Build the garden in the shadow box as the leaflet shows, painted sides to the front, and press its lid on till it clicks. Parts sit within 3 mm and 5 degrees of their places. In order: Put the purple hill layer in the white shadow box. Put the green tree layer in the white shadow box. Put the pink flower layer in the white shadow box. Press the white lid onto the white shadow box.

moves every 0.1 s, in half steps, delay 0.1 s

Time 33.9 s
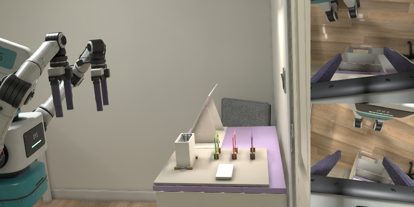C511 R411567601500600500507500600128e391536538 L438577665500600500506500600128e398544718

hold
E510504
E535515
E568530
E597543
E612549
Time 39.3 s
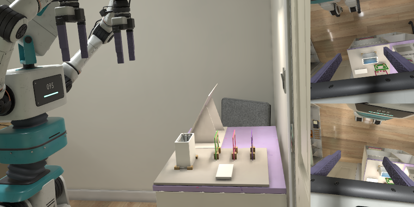C511 R434518579500600499530501595128e399486524 L475527634500600500530500595128e443495698

L499500497 B564496428
B562496431
B557496436
B550497443
B542498452
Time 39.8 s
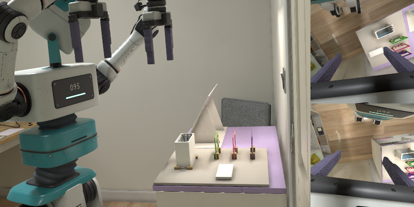C511 R454518548500600500554500584128e405486504 L507528591500600500554500584128e494495660

L497498503 B532499463
B521499476
B509500489
R497498506 L497498506
R499498506
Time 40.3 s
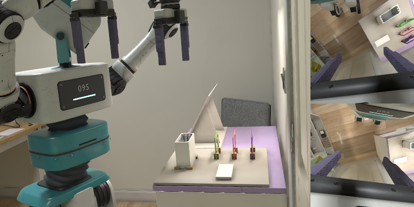C511 R458518535500600500562500578128e406486494 L516528572500600501562500579128e513495639

hold
hold
hold
hold
L500500502
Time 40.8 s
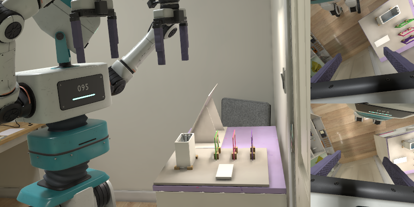C511 R458518536500600499562500579128e406486495 L516527573500600500562500579128e513495640

hold
hold
L509508507500504500460e499498510
L520516517500508500460e495498523
L534530531500514500460e496504540
L550544542500522500460
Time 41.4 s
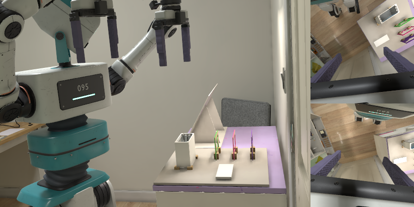C511 R458518536500600500562500579128e406486495 L518529575500600500564500577122e513495642

L563554552500526500460e521542552
L569560555500528500460e514540555
L568562557500528500460e506536553
L566562556500528498479
L568562557500530498500
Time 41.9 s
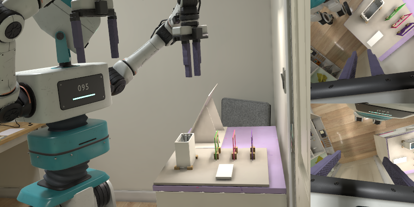C511 R458518536500600500562500579128e406486495 L534544589499600500580501559021e516504656

L570562557500530500500
L568562557500528500500e505542535
L568562557500528498500
L568560557500530498500
L571562555500530498500
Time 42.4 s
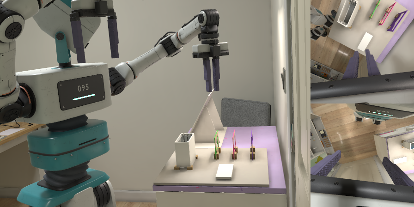C511 R458518536500600500562500579128e406486495 L553561604499600500594501535021e518517667

L571562555500530498500
L568562557500528498500
L568564559500528498500
L568564557500530498500
L568562557500530498500
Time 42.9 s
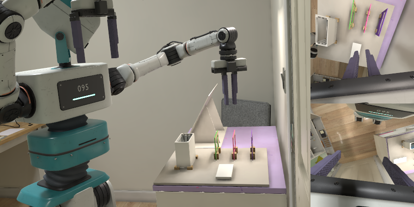C511 R458518536500600499562500579128e406486495 L572579620499600499600501508021e520527671

L568560557500530498500
L568560557500528498500e513510484
L565562554501528496500
L552568542501522496500
L536572528500516498500
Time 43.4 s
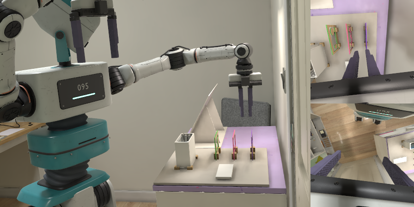C511 R458518536500600499562500579128e406485494 L591596636499600500598501480021e523531667

L521556511
L510534501500502498500
L504516499
hold
hold
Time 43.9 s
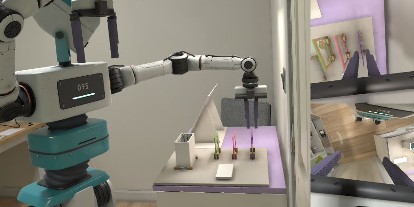C511 R458518536500600499562500579128e406485494 L596609640500600500596500473021e525536664

hold
L498508500
L496516501
L496524501
L496526499
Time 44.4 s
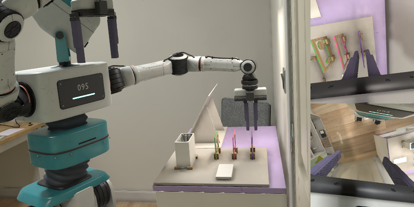C511 R458518536500600499562500579128e406485494 L595611640500600500596500473021e525537665

L496524499
L498520502
hold
L500502500
L500500500500500500479
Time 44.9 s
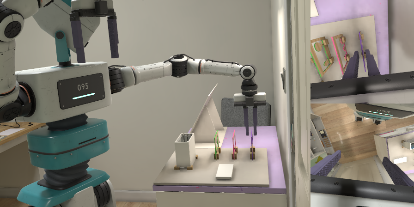C511 R458518536500600499562500579128e406485494 L595616640500600500596500473021e525539665

hold
hold
hold
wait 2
L500498500
L500488500
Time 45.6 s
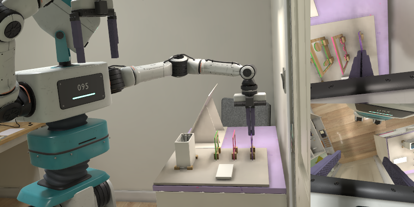C511 R458518536500600499562500579128e406485494 L595616640500600500596500473002e525539665

L500474498
L498450498e496478499
L500428500
L500418502
L498422500
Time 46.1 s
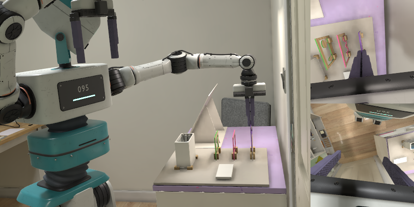C511 R458518536500600500562500579128e406486495 L595604640500600500596500473002e524535666

L498444500
L500466498
L502484500
hold
hold
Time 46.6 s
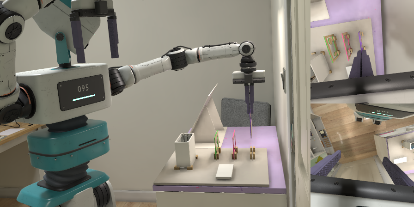C511 R458518536500600499562500579128e406486495 L595592640500600500596500473002e524531664

hold
L500490500
L496474499
L482454497
L464442497e481480530
L436454495502500500500
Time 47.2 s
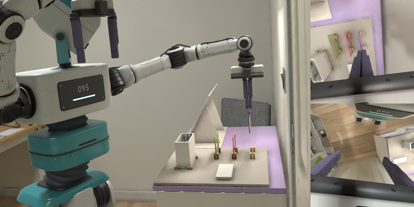C511 R459518536500600499562500579128e406486495 L592585640500600500596500473002e523529665

L410478491
L399496489
L395500488502500502500
L395502488
L397502489
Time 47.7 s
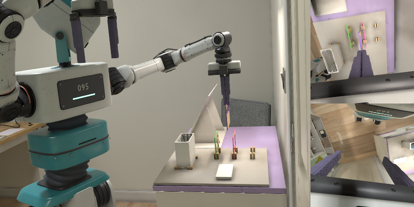C511 R458518536500600500562500579128e406486495 L567581637502600502596498473002e513534682

L397504489501500504500
L400502489
L424502493
L452502495
L466500495502500502500
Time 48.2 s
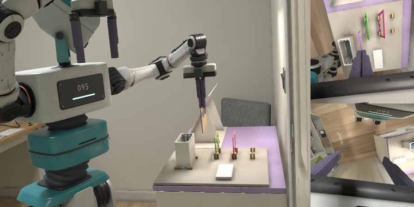C511 R458518536500600500562500579128e406486495 L543581635502600503596499473002e506543691

L468500495
L468500497
L466500497
Re500500502 L456502496e489502508
L442504493
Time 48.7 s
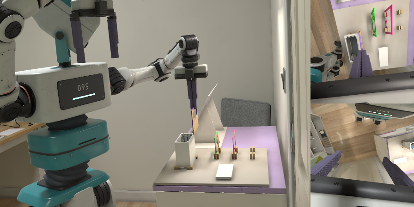C511 R458518536500600499562500579128e406486495 L535581633502600504596499473002e504545692

L446512494
L472518496
L492516497
L500508500
hold
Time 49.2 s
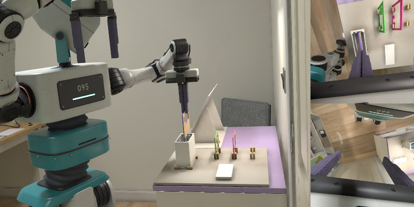C511 R458518536500600499562500579128e406486495 L526584632501600504596500473002e501546695

hold
L504508499
L506516499
L504516499502498500500
L500512498
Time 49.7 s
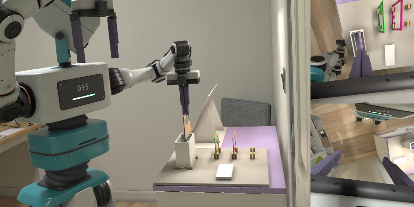C511 R458518536500600499562500579128e406486495 L527587632501600504596500473002e501546695

L499506494
L499502492498500500500
L500502498494502501500
L501504504490502502500
L503504505
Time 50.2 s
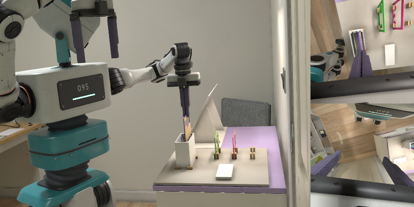C511 R458518536500600499562500579128e406486495 L527588632500600502596500473002e501546695

L506504503
L504506501
L500510502
L498512502
L498510502
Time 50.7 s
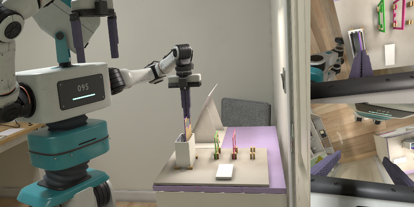C511 R458518536500600499562500579128e406486495 L528590632500600500596500473002e499547697

hold
L500502500
hold
hold
L500510500
L500524500
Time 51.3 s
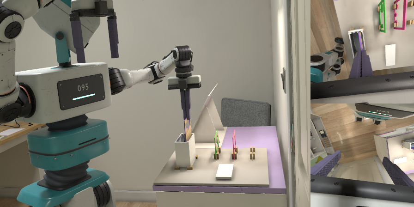C511 R458518536500600499562500579128e406486495 L527591632500600500596500473002e498548697

L500542500
L500554498
L500560498
L500558500
L500544502
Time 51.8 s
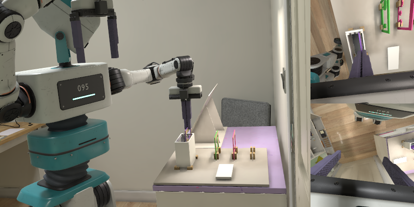C511 R458518536500600499562500579128e406486495 L528603632500600500596500473002e496548699

L500530502500500500519
L500516500
hold
hold
hold
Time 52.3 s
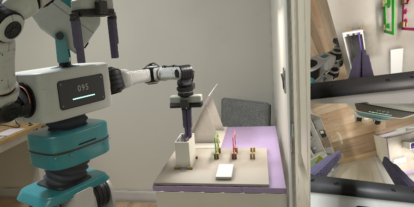C511 R458518536500600499562500579128e406486495 L528611632499600500596501473002e494549699

hold
hold
hold
L500492500
L504482503
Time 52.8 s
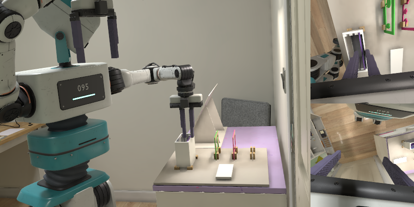C511 R458518536500600499562500579128e406486495 L528610632500600500596500473021e494549699

L521478511
L541482522
L561492535
L574502543
L580508546500498498500
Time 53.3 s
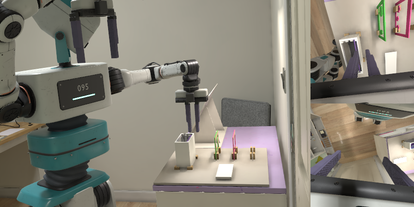C511 R458518536500600499562500579128e406486495 L536606637499600500596501473021e495548699

L580508544
L572508543
L561506537
L545504525
L528504514
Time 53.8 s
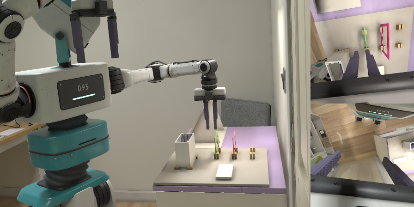C511 R458518536500600499562500579128e406486495 L556608649499600500597501474021e498547697

hold
hold
L500500500
hold
hold
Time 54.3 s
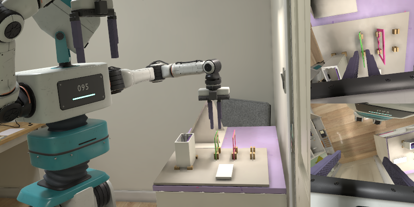C511 R458518536500600499562500579128e406486495 L559609651500600500597500474021e500546696

L500508500
L500516498
L498524498
L498528498500502500500
L498526500
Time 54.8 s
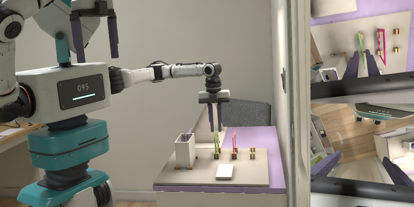C511 R458518536500600499562500579128e406486495 L559613650500600500597500474021e500546696

L498520500
hold
L500504500
hold
L500500500500500500479
hold
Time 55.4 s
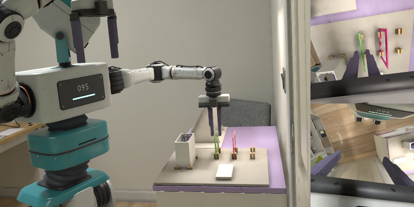C511 R458518536500600499562500579128e406486495 L559616650500600500596500473021e499546696

hold
hold
hold
hold
L500494500
L500482500
